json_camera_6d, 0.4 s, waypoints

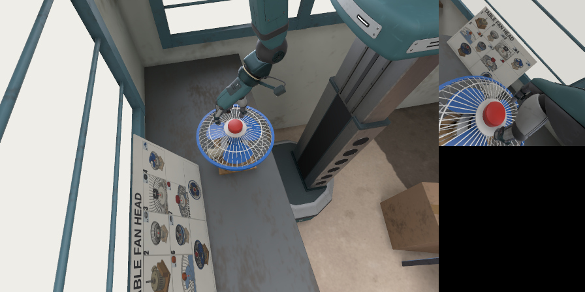R 33 -87 706, 3 51 86, -93 32 -15, 42, tips 15 8 125, 15 86 125, 6 44 74. Camera 779, -3 -51 -86
{"arm": {"position": [0.033, -0.087, 0.706], "rotation": [0.353, 0.799, -0.487, -0.935, 0.320, -0.154], "gripper": 0.042, "thumb": [0.015, 0.008, 0.125], "index": [0.015, 0.086, 0.125], "middle": [0.006, 0.044, 0.074]}}

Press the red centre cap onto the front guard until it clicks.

{"arm": {"position": [0.049, -0.077, 0.690], "rotation": [0.403, 0.780, -0.478, -0.914, 0.366, -0.175], "gripper": 0.042, "thumb": [0.015, 0.008, 0.124], "index": [0.015, 0.086, 0.125], "middle": [0.006, 0.044, 0.073]}}
